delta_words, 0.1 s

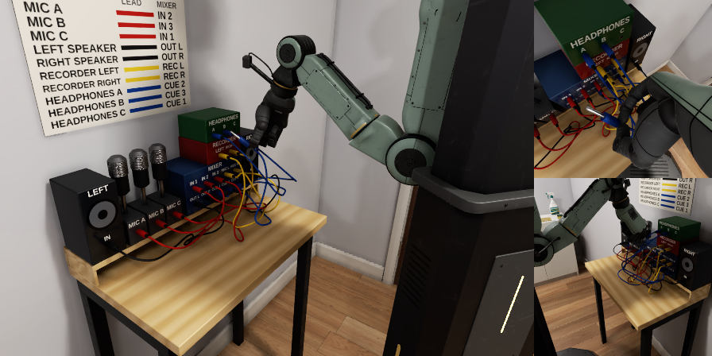R -31 279 838, -37 84 -39, 5 44 90, 0, tips 22 46 129, 28 63 131, 8 54 77, -14 52 68. Base. Camera 539, 1 39 92, 100 -2 0

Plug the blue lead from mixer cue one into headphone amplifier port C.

R right 1 up 14 away 33 tipnear 1 cw 16 tipleft 2 open 1t502510495i499491494m500500500r500500500 B500500500
